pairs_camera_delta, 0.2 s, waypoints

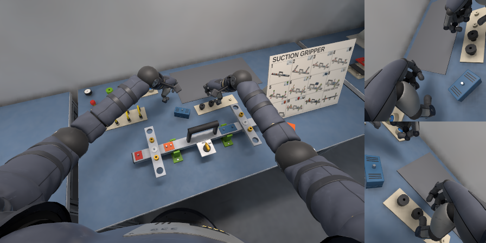R 140 -107 822, 0 55 84, -55 -70 46, 21, tips 17 22 107, 17 72 108, 6 44 74, -10 40 66, -21 39 59. L -55 -116 797, 0 55 84, -45 75 -49, 21, tips 16 -21 107, 17 -72 108, 6 -43 74, -10 -40 66, -21 -39 59. Base. Head 6 57. Camera 689, 0 -55 -84

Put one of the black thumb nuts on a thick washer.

R: position x=+0 y=+0 z=+0 grip=-1 thumb thumb_x=+0 thumb_y=+0 thumb_z=+0 middle middle_x=+0 middle_y=+0 middle_z=+0 ring ring_x=+0 ring_y=+0 ring_z=-1 little little_x=-1 little_y=+0 little_z=+0 | L: position x=+0 y=+0 z=+0 rotation rx=+0.3 ry=+0.2 rz=+0.1 thumb thumb_x=+0 thumb_y=+0 thumb_z=+0 index index_x=+0 index_y=-1 index_z=+0 middle middle_x=+0 middle_y=+0 middle_z=-1 ring ring_x=+0 ring_y=+0 ring_z=+0 little little_x=+1 little_y=+0 little_z=-1 | head pan=-0.1 tilt=+0.0
